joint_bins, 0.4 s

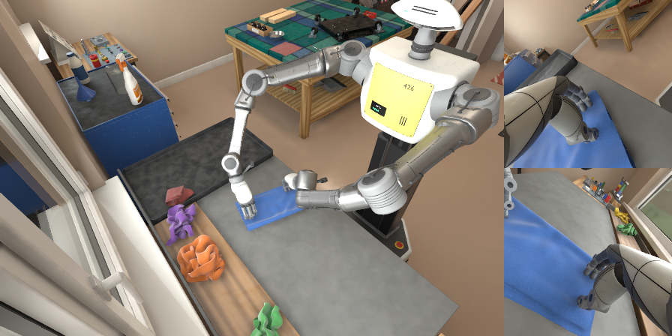R joints 71 49 -120 70 -2 28 70, 647 -218 18, 0 1 -100, 24 97 1, 43, tips 14 21 134, 25 80 135, 6 81 135, -11 80 132. L joints 78 14 -114 79 -52 16 121, 431 -164 18, 0 -2 -100, 24 97 -2, 44, tips 14 -20 134, 25 -81 135, 7 -80 135, -12 -80 131. Torso joints 792. Base. Camera 1027 448 1061, -37 -59 -72, -81 59 -7

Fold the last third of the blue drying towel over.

127 129 128 128 128 129 127 70 128 133 127 128 124 128 128 126 128 128 123 128 128 126 128 127 128 128 129 54 129 122 128 128 134 128 128 134 128 128 134 128 128 128 128 128
